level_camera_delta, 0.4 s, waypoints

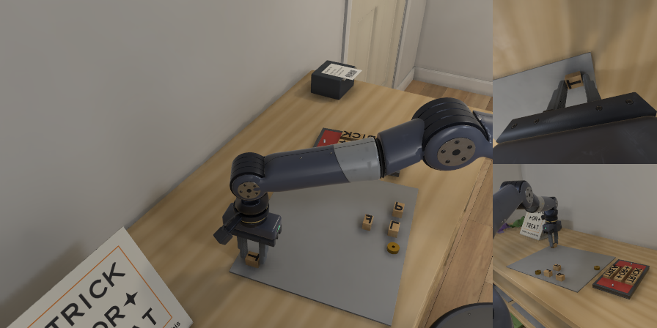R -39 722 576, -3 100 0, -92 -3 39, 33. Camera 1553, -5 63 77, 100 7 0

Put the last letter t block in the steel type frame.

R500495500500500500486
